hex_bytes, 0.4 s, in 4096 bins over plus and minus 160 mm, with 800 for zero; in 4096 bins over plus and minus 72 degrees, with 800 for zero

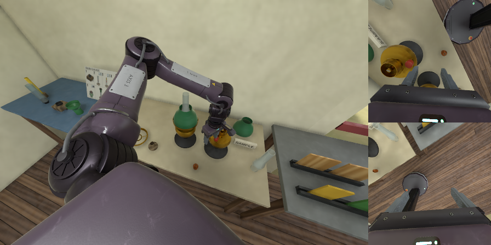R 446 279 -91, 0 100 0, 72 0 -69, 110. L 141 544 373, 0 100 0, -83 0 -56, 58. Base. Head 44 48. Camera 797, 0 74 67, 100 0 0

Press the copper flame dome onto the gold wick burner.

800800800800800800000858AECB52800800800789800800800800800
